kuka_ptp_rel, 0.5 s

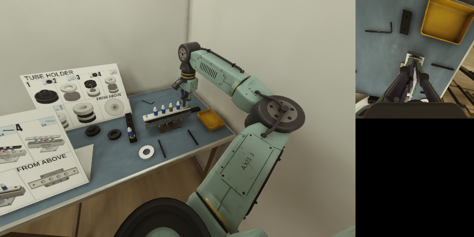R joints 69 107 -79 88 106 -101 90, 719 -211 120, 0 0 -100, -93 -37 0, 5. Torso joints 619. Base. Head -16 43. Camera 236 -23 493, 70 -20 -68, -28 -96 0

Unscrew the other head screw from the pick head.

PTP_REL {A1 -0.55, A2 -1.26, A3 1.09, A4 -0.65, A5 -1.25, A6 -1.22, A7 -63.04}
GRIP(0.0)
